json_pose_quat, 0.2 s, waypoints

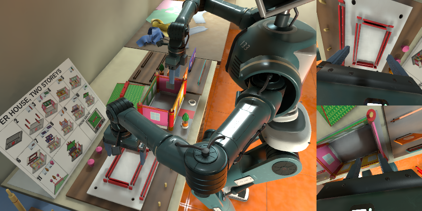R 367 -32 141, 1 1 -100, -15 -99 -1, 50. L 430 371 72, 0 0 -100, 100 -1 0, 110. Base. Camera 170 835 749, 23 -72 -65, -95 -30 0
{"right": {"position": [0.367, -0.032, 0.141], "rotation": [0.003, -0.997, 0.078, -0.005], "gripper": 0.050}, "left": {"position": [0.430, 0.371, 0.072], "rotation": [0.001, 0.710, 0.704, 0.000], "gripper": 0.110}, "base": [0.000, 0.000, 0.000]}

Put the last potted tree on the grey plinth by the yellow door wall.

{"right": {"position": [0.392, -0.077, 0.141], "rotation": [0.001, -0.998, 0.062, -0.003]}, "left": {"position": [0.429, 0.371, 0.073]}, "base": [-0.001, 0.000, 0.000]}
